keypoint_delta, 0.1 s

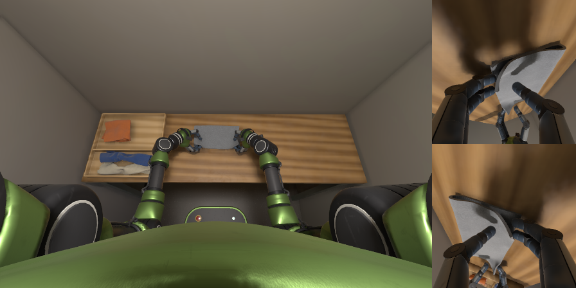R 107 883 399, -34 92 20, 27 30 -92, 27, tips 0 -23 145, 12 21 146, -12 21 146. L -90 881 401, 53 83 16, 22 -32 92, 27, tips 0 23 145, 12 -22 146, -12 -21 146. Base. Head 0 66. Camera 918, 0 91 41, 100 0 0

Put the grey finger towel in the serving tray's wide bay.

R501495483499498504501501496t500499500i500501500m500501500 L499496484501498504499501496t500501501i500499501m500499501 B500500500 E500500
